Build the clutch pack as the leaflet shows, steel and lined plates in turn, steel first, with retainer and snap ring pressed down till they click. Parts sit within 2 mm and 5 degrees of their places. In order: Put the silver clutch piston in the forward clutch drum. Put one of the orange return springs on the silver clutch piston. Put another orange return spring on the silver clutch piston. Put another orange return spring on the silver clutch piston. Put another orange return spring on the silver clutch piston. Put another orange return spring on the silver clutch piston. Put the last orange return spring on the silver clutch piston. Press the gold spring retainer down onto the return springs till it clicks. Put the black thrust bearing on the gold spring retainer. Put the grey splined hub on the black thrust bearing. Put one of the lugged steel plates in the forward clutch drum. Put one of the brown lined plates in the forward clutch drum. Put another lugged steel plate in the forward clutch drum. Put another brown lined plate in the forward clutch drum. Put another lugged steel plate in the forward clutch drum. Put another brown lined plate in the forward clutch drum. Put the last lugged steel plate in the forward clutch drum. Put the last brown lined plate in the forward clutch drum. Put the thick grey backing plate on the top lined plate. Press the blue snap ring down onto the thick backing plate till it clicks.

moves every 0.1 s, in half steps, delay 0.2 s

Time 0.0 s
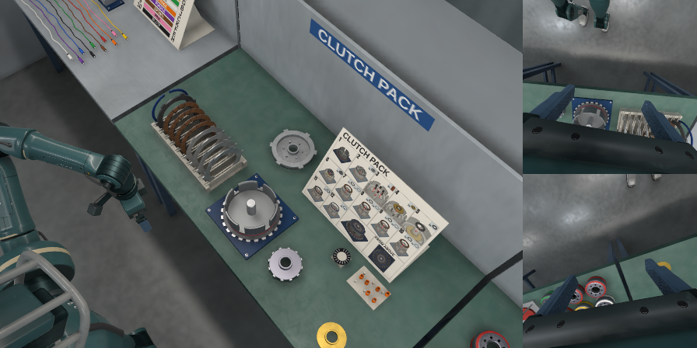C561 R535804239500600500447500585110e476740192 L415787374501600500447500585110e341728391

hold
R500498500 L500498500
Re497506501 Le499508497
Re497514501 Le498516495
Re496522503 Le497522492
Re496522503 Le497524492
Re495524504 Le499526493
R500500500e495524504 L500500500e499524493
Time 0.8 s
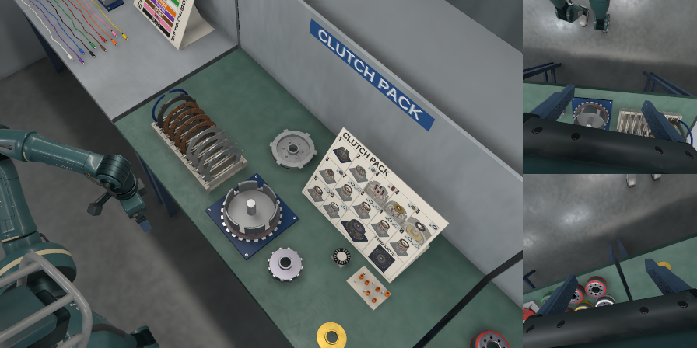C561 R535804239500600500447500585110e475744193 L415786374501600500447500585110e341732390

Re497520505 Le499522493
R500500500e498516504 Le501516494
L500502500
L500502500
hold
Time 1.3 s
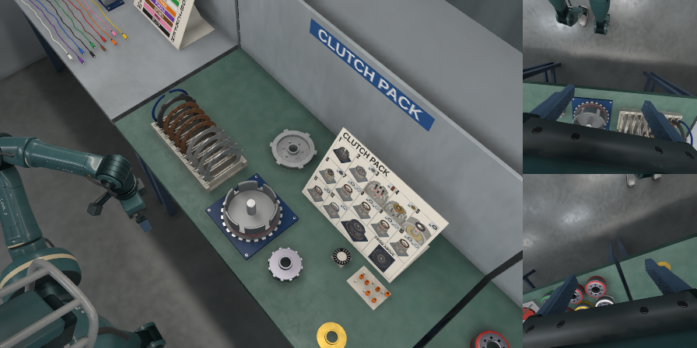C561 R535804239500600500447500585110e474749193 L414786374501600500447500585110e341737389

hold
hold
B506501502
B515503505
B527505509
B537507512
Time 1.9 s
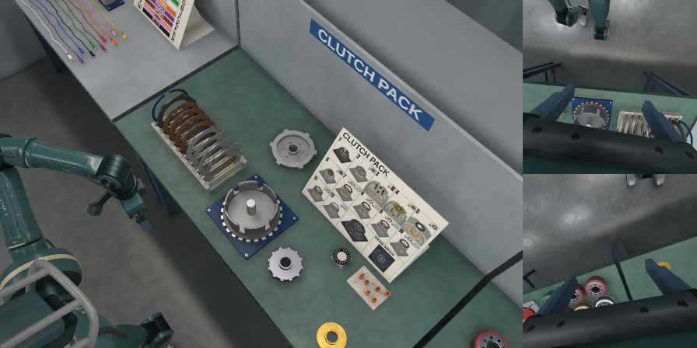C561 R535804240500600501447500585110e477749196 L415786374501600500447500585110e342737390

B547508515
B554510518
B560511520
B565512522
B568513523
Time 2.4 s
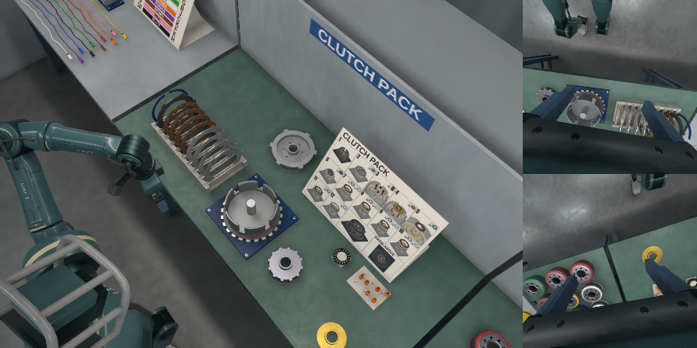C561 R554804264500600501443500582110e500749219 L427786392501600500443500582110e354737405

L502500501 B568513523
B566513522
B563512521
B558511519
B551509517
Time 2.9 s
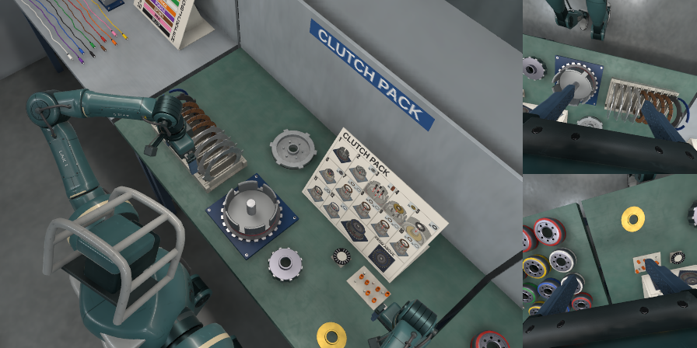C561 R581804304500600500436500577110e530749254 L443787421501600500436500577110e370737428

B542508515
B533506512
B523504508
B512502503
hold
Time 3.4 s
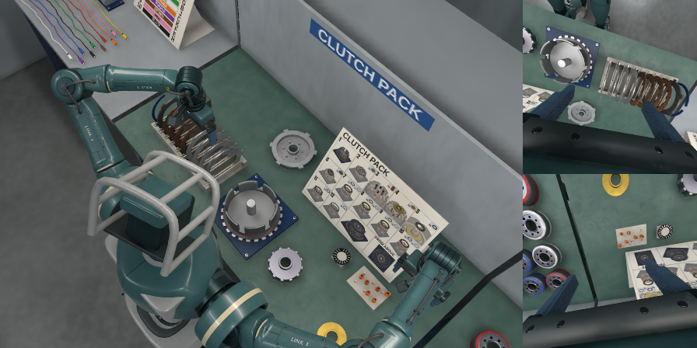C561 R596804331500600500432500573110e547749276 L453787440501600500432500573110e378736441

hold
hold
hold
hold
hold
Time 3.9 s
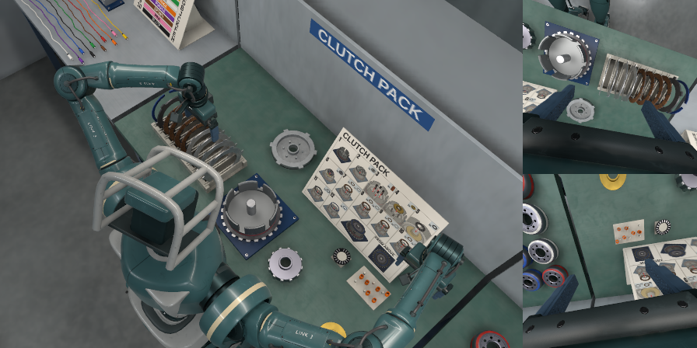C561 R597804332500600500432500573110e547749276 L453786441501600500432500573110e378736442

hold
hold
R503500499
R505502496502498496500
R509502491504496493500
R514502489504494488500
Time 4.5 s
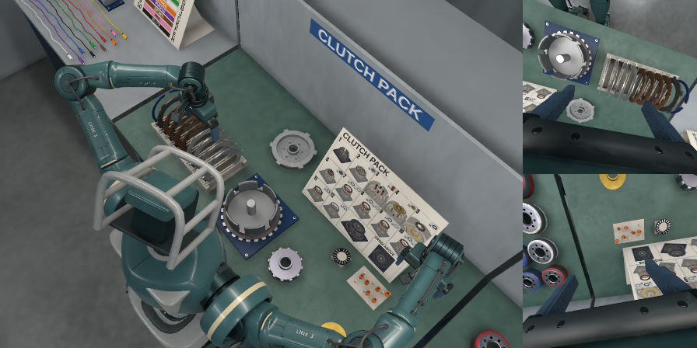C561 R598804332500600500432500573110e547749276 L453787441501600500432500573110e378736442

R520504488505490487500e492504480
R523506485506488483500e489506474
R527506482508486480500e488510467
R529506483507482477500e488518462
R530506486508478472500e486520461
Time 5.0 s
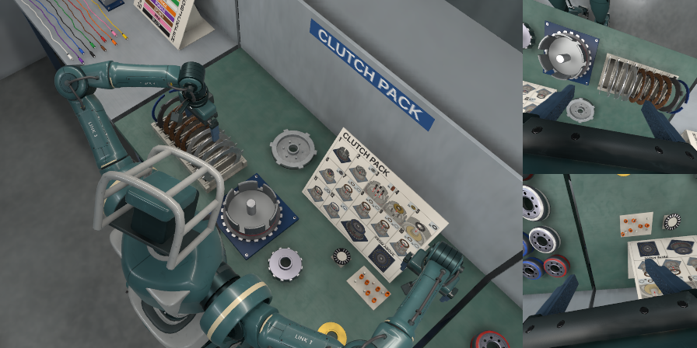C561 R602805329512599506426505568110e545751269 L453787442501600500432500573110e378737442

R531506491508476471500e485528459
R530506499510472467500e486534457
R527506509512468463500e486540457
R523502521511462461500e487546460
R518496534510456455500e488552462
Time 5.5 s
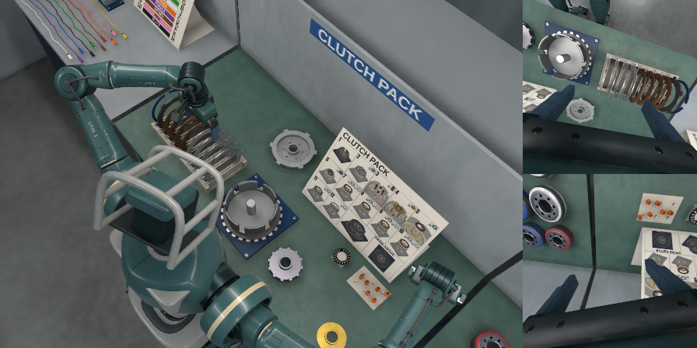C561 R610807327535592519417521551110e541759259 L453786441501600500432500573110e378736442

R513488545504448448500e491556469
R510480550492440437500e494550477
R507470548476436425500
R506462546465436419500e496536487
R502450548464440416500e497528492
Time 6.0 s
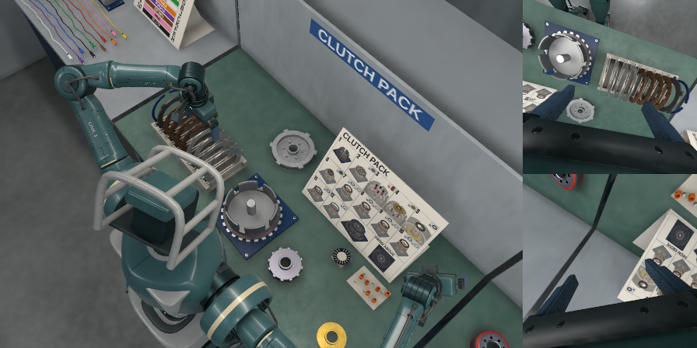C561 R614804337559568543422561511110e539772251 L453786441501600500432500573110e378736442

R497434557474446415500e497526492
R483414572492450415500e502532496
R459398587513450423500e506536501
R433392596526446432500
R404398594527440440500
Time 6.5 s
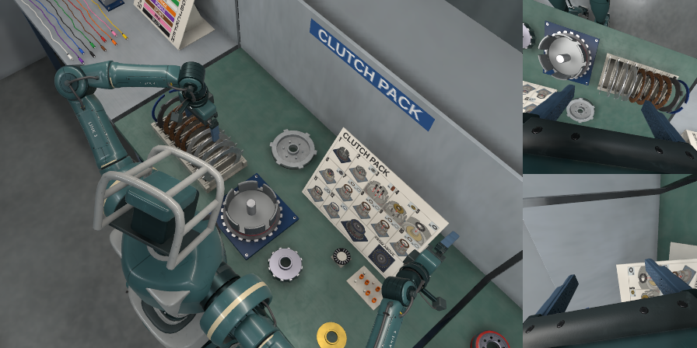C561 R612787353570526567493595471110e539780250 L453786441501600500432500573110e378737442

R375412589521434441500
R353430579517430441500
R335454570510426442500
R319480559501424442500
R316512542492424442500
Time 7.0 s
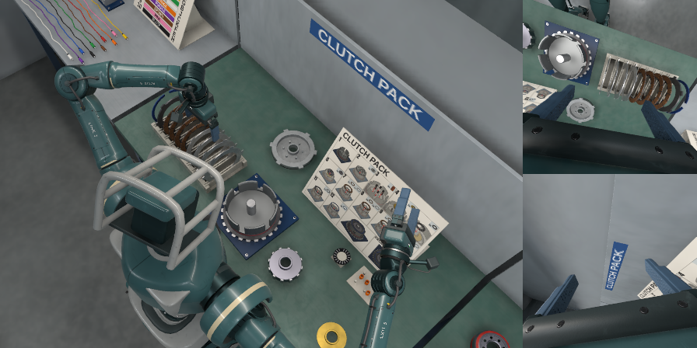C561 R582764375523481595552585504110e544788254 L453786441501600500432500573110e378737442

R326538523486428441500e526508533
R342560506478432442500e526496533
R361578489472436441500e524492533
R388594476465440441500e525492540
R416604466461448440500e523486539
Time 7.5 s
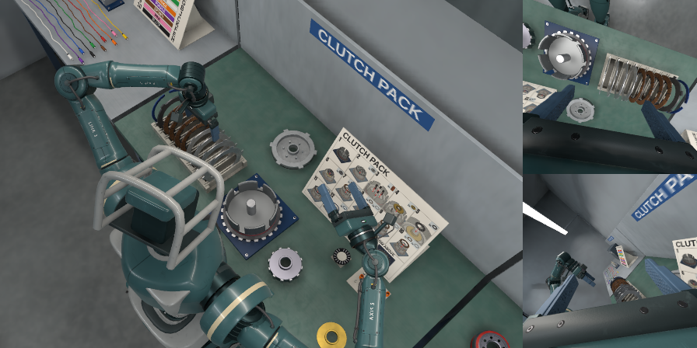C561 R537772382453500588576551540110e550790263 L453787441501600500432500573110e378737442

R445606458459454440500e521482533
R472602454459462440500e519480532
R498592452458468442500e516476531 Le498500499
R517580450460474443500e513472531
R533566449460480446500e510472523
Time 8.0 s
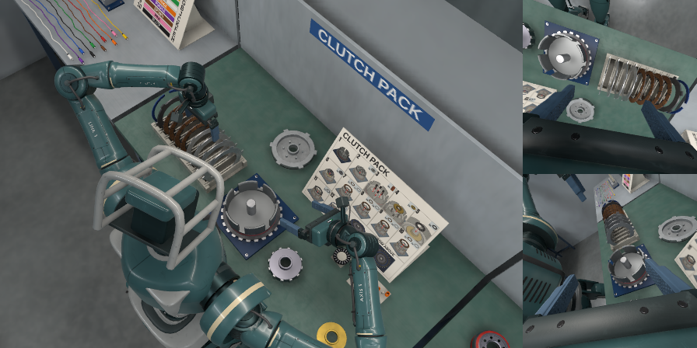C561 R520798373438557553576527560110e555785272 L453787441501600500432500573110e378736442

R543554452461486449500e510472525
R550540456465490450500e508474520
R551526461469494455500e506476519
R550516465474496459500e504480513
R545508469477498466500e503478513
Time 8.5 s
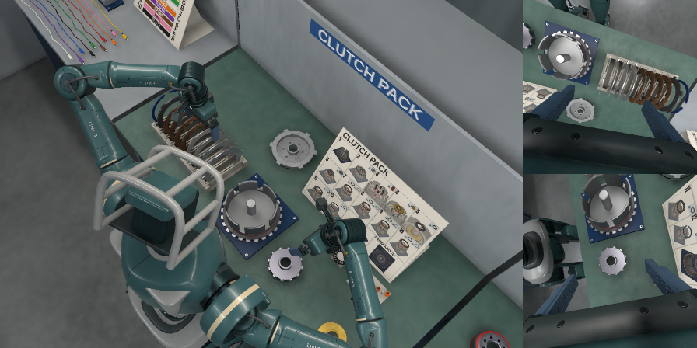C561 R530813360469593520576512564110e557778277 L453787441501600500432500573110e378736442

R541502474482500470500
R533498479484502474500
R524498483488500480500
R516498490492500489500
R509498496497500494500
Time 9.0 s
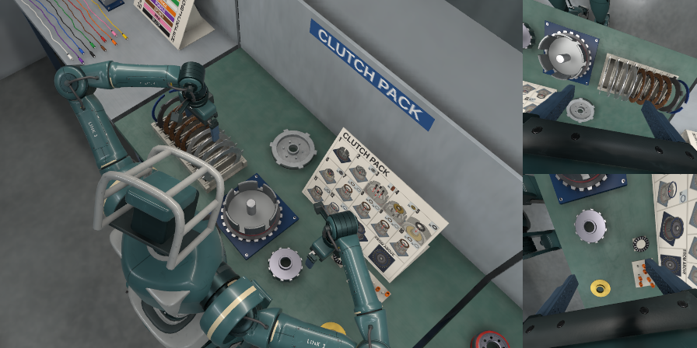C561 R541814353496600503578501563110e558774280 L453786441501600500432500573110e378736442

hold
R500500500
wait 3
L499500502
L496498507500498496500
L494494515501494494500
